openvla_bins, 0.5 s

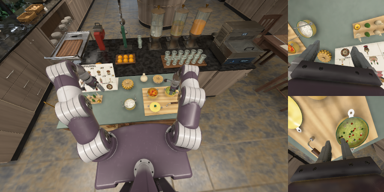R 275 -40 979, 0 51 86, 33 -81 48, 31. L -395 -61 831, 18 48 86, -91 -24 33, 94. Base. Camera 940, 0 -51 -86

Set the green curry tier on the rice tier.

129 143 156 128 128 128 58 128 128 128 128 128 128 255 128 128 128
